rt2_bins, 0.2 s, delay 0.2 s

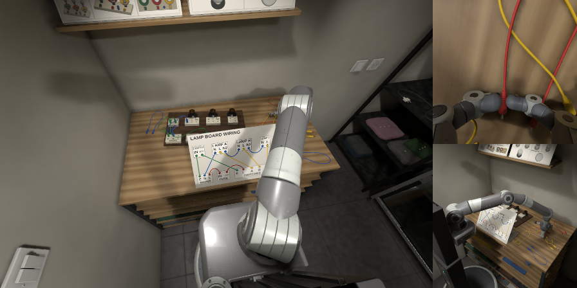R 678 -418 5, 7 2 -100, 97 24 7, 5, tips 0 -16 157, 30 124 157, 0 12 160, -30 124 157. Base. Head -9 55. Camera 11 145 877, 56 -9 -82, -16 -99 0

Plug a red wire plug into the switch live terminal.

0 128 128 132 128 128 128 255 128 128 128 128 128 128 128 128 128 128 128 128 128 128 128 128 128
